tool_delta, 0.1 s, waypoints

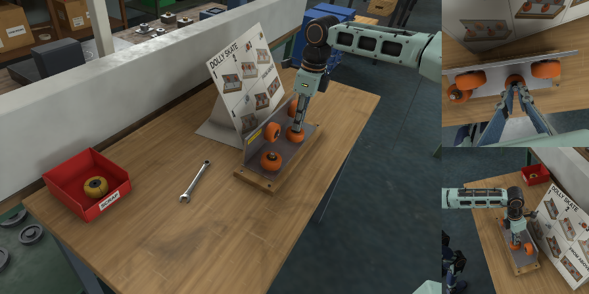R 263 520 738, 0 100 0, 49 0 87, 12. Camera 615, 3 65 76, 100 -5 0

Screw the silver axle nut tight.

R501501500500500584495
